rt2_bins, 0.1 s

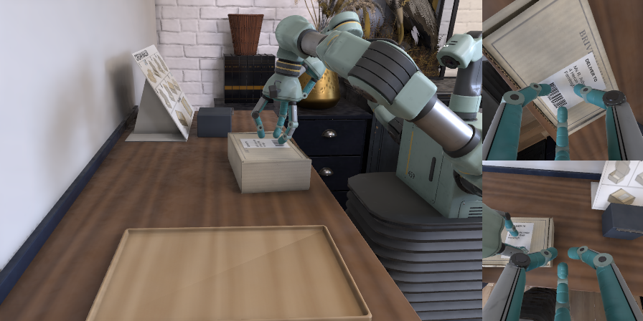R 445 -166 171, 70 5 -71, -28 -90 -33, 20, tips 0 -18 147, 16 9 147, -16 9 147. L 486 -30 94, 17 2 -98, 98 8 17, 41, tips 0 29 147, 25 -15 147, -24 -14 147. Base. Camera 641 926 370, -7 -94 -34, -100 7 1

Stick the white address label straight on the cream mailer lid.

0 128 128 128 128 128 128 218 128 128 128 128 128 128 128 128 128 128 128 127 128 128 128 180 128 128 128 128 128 128 128 128 128 128 128 128
